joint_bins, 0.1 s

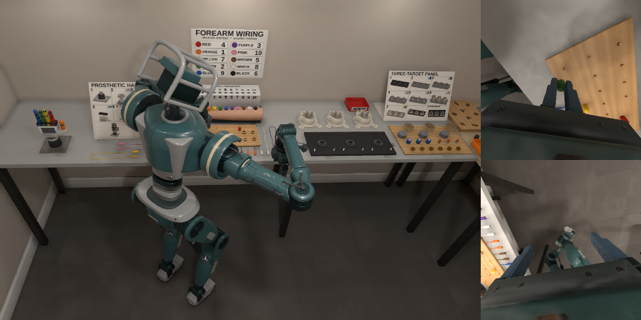R joints 92 91 -84 136 -85 95 -90, 290 -343 1023, 0 0 -100, -71 -70 0, 110. L joints 64 47 -85 118 -112 86 -15, 367 163 866, 0 0 -100, 100 6 0, 15. Torso joints 424. Base. Camera -707 -774 2120, 60 38 -71, 59 -81 6

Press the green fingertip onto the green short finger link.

128 128 128 128 128 128 128 255 132 133 132 135 135 133 131 0 128 128 128 128
